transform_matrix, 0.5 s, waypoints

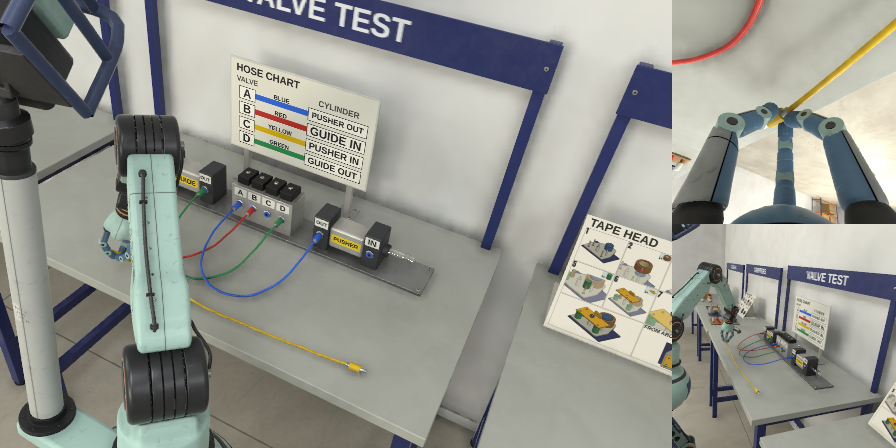R 338 470 60, -6 29 -96, -96 -27 -2, 7, tips 0 -16 149, 3 7 144, -9 7 147. Base. Camera -432 -418 1032, 74 31 -60, 46 -88 11
matrix: 0.263 -0.963 -0.058 0.338 -0.919 -0.269 0.288 0.470 -0.292 -0.023 -0.956 0.060; gripper: 0.007; thumb: 0.000 -0.016 0.149; index: 0.003 0.007 0.144; middle: -0.009 0.007 0.147
base: 0.000 0.000 0.000

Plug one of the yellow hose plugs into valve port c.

matrix: -0.111 -0.992 0.059 0.440 -0.952 0.124 0.281 0.314 -0.287 -0.025 -0.958 0.128; gripper: 0.000; thumb: 0.000 0.009 0.136; index: -0.005 -0.012 0.133; middle: -0.002 0.002 0.143
